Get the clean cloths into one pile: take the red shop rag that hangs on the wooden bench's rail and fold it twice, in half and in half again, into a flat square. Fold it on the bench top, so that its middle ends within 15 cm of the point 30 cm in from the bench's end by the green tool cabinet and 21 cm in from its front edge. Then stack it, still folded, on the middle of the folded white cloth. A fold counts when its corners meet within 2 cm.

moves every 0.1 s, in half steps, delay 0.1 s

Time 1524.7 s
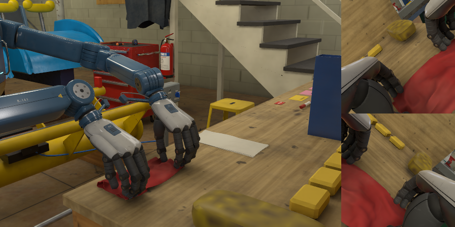C515 R467612472506600497588494452056t521525677i530602678m506603678r483604673l461606655e353551411 L499611515505600495433507574046t521475676i530407678m506407678r482406672l461403655e416542634

Li500505500m500506500r500506500l500508500
Li500505500m500505499r500505499
hold
Lr500502500
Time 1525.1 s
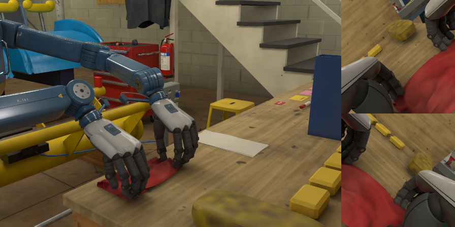C515 R467612472506600497588494452056t521525677i530602678m506603678r483604673l461606655e353551411 L499611515504600495433507574039t521474677i530414678m506414678r482414673l461412655e416542634

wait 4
Ri500492500m500492501r499492500l500489500
hold
Ri500492500m500491500r500491500
Ri500496500m500495499r501495500
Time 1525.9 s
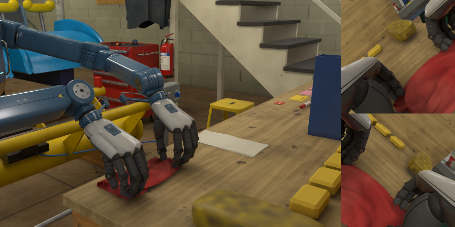C515 R467612472506600497588494452050t521525677i530596678m506597679r482598673l460598655e353551411 L500611515504600495433507574038t521474677i530415678m506416678r482415673l461412655e416542634

hold
hold
hold
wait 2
R496502502498500496500 L495500504495500494500
